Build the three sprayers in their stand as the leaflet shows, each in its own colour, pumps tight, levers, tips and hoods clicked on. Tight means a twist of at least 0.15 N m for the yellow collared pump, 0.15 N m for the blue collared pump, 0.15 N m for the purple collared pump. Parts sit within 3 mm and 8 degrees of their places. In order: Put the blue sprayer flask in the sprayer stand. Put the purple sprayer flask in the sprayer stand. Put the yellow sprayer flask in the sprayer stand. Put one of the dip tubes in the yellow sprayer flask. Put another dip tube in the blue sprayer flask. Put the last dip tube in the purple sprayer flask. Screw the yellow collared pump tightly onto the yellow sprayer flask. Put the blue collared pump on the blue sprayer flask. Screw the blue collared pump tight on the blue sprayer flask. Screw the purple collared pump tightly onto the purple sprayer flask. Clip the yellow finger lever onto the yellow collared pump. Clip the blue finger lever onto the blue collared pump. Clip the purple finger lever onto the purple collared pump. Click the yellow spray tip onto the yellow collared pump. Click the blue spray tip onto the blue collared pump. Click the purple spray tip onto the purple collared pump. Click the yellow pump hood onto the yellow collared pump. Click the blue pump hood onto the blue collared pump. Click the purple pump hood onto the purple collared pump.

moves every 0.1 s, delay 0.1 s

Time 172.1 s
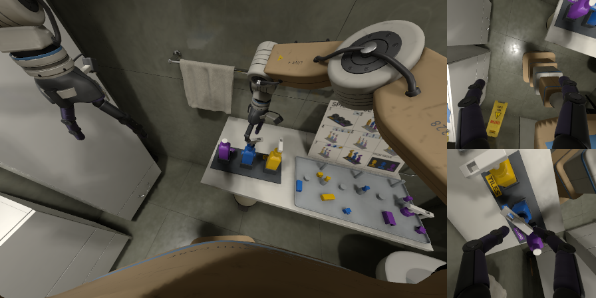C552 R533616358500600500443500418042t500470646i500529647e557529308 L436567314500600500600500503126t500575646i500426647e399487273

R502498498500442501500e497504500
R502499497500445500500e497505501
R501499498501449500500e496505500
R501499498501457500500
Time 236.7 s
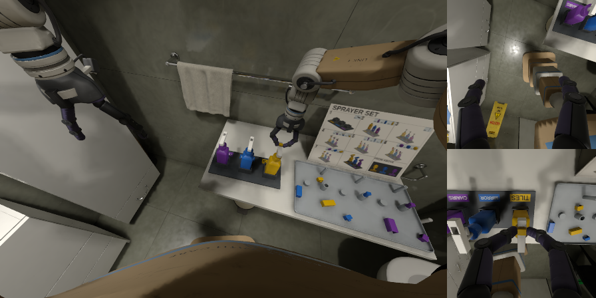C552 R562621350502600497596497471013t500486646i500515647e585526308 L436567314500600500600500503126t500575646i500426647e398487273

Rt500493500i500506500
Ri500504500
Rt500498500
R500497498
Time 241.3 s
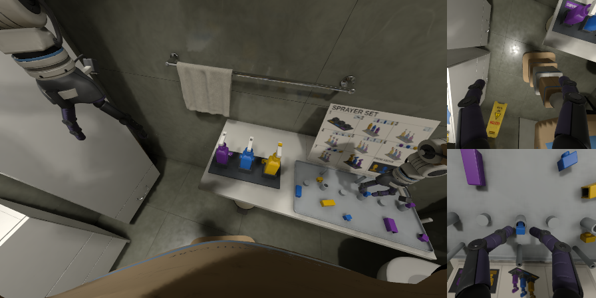C552 R659658312500600500405500530028t500477646i500522647e632555275 L435567314500600500600500503126t500575646i500426647e398487273

R499498499t500505500i500495500
hold
Rt500505500i500495500
Rt500505500i500495500
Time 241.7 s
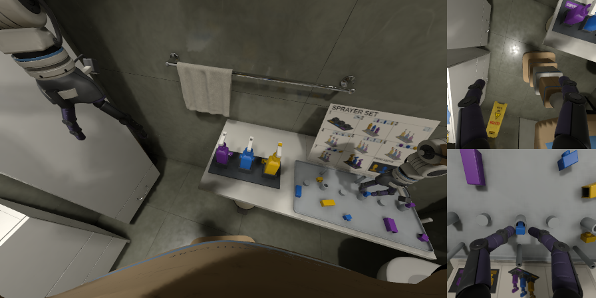C552 R659658313500600500405500530021t500481646i500519647e632555275 L435567314500600500600500503126t500575646i500426647e398488273

Rt500505500i500495500
Rt500505500i500495500
Rt500502499i500497499
Rt500504498i500492497
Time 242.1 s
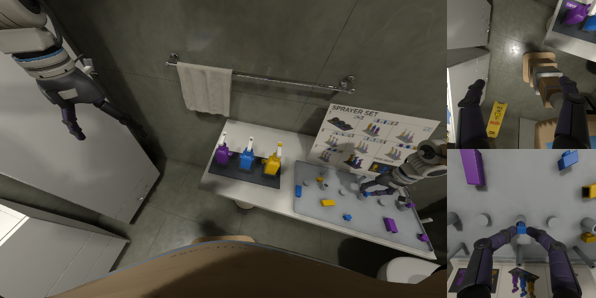C552 R659658313500600500405500530013t500485647i500515647e632555275 L435567314500600500600500503126t500575646i500426647e398488273

Rt500508496i500487494
Rt500509496i500487494
Ri500487495
R498496498t500509497
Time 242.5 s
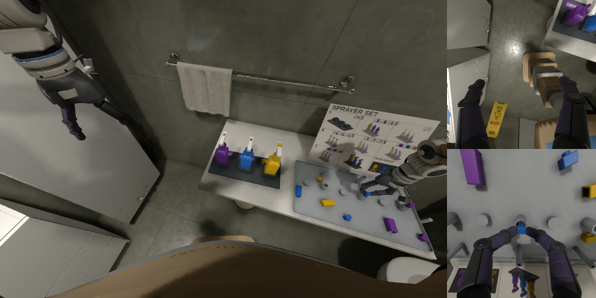C552 R659658313500600500405500530011t500486646i500514646e632555275 L435567314500600500600500503126t500575646i500426647e398488273

R499486498
R499474499i500487495
R499466498
R498465498
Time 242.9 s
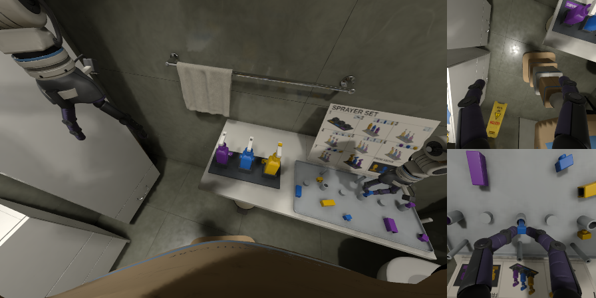C552 R659653313500600500405500530011t500486646i500514647e634551273 L435567314500600500600500503126t500575646i500426647e398487273

R498477498
R499491499
hold
hold
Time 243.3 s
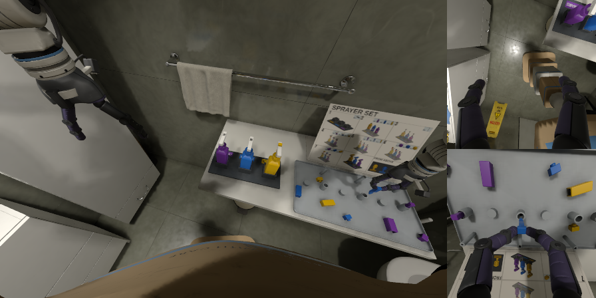C552 R659644313500600500405500530011t500486646i500514647e637546270 L435567314500600500600500503126t500575646i500426647e398488274

R489493502500493500500
R478488506500485500500
R465483510500477500500
R455479514500470500500
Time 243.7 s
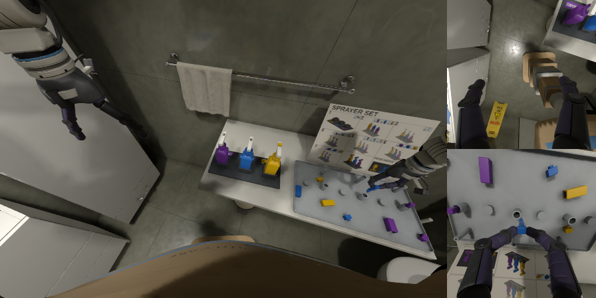C552 R654642314500600500402500520011t500486646i500514647e637545270 L435567314500600500600500503126t500575646i500426647e398488273

R447475517500464500500
R444473518499461500500e490486518
R442472518499459500500e486485523
R441472519500458500500e483485526
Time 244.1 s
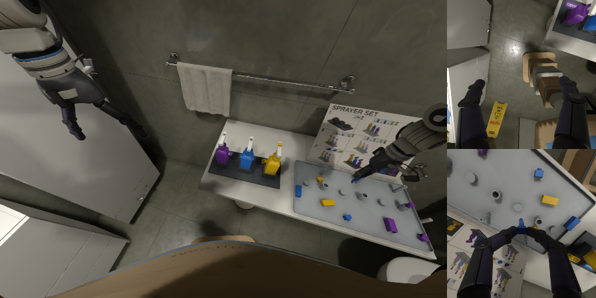C552 R634633321501600500404501471011t500486646i500514647e636540273 L435567314500600500600500503126t500575646i500426647e398488274

R442473519500459500500e479482529
R441472519499459500500e474477532
R442472518499460500500e468476533
R443473518499460501500e464475531
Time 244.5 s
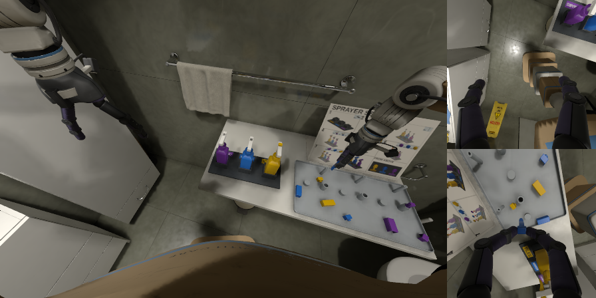C552 R609621330501600500439501421011t500486646i500514647e627532284 L435567314500600500600500503126t500575646i500426647e398487273

R443473518499460501500e460475529
R443472518499460500500
R442472518499459500500
R442473519500459501500
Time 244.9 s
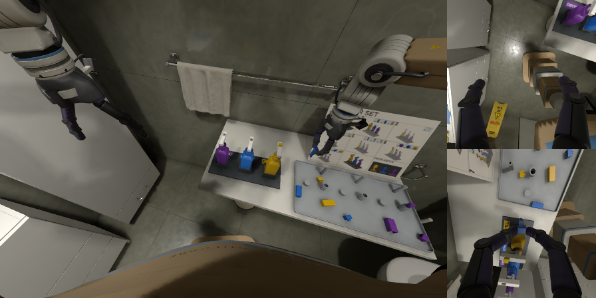C552 R586610338502600500494500400011t500486646i500514647e612521296 L436567314500600500600500503126t500575646i500426647e398487273

R446479517500462501500
R447485517500462500500
R445494518499461500500
R443501519499460500500
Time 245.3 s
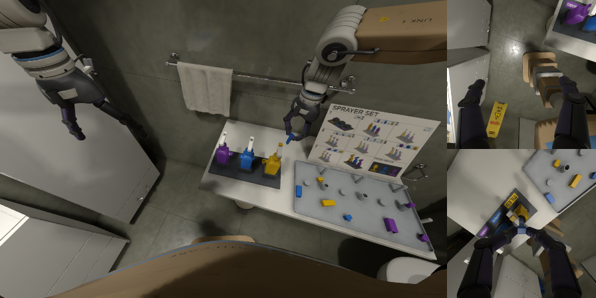C552 R562601347502600499551499414011t500486646i500514647e590515304 L436567314500600500600500503126t500575646i500426647e398487273

R444505518500461501500
R453507515500465501500
R465507510500474501500
R478504506501483501500
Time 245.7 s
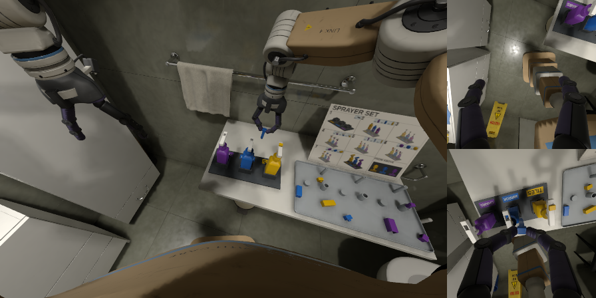C552 R539603355502600498589497454011t500486646i500514647e563519307 L436567314500600500600500503126t500575646i500426647e399487273

R490502503501491500500
R499500500501497500500
hold
R502499498
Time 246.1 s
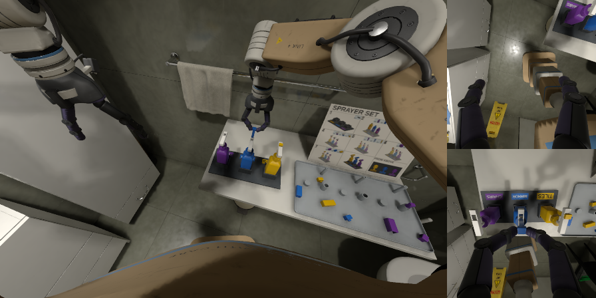C552 R533605357502600499595497470011t500486646i500514647e554522306 L436567314500600500600500503126t500575646i500426647e399487273

hold
hold
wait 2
R503499497
R505500497
